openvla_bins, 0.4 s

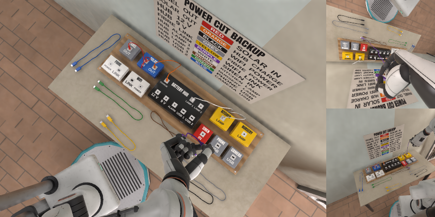R 128 112 711, 71 -50 50, -55 5 83, 0, tips 24 53 155, 26 79 157, 10 63 91, -14 61 81, -31 59 73. Base. Camera 1277, 0 -15 -99

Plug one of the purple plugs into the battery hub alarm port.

119 106 78 152 147 117 0 128 128 128 128 128 128 128 128 128 128 128 128 128 128 128 128 128 128
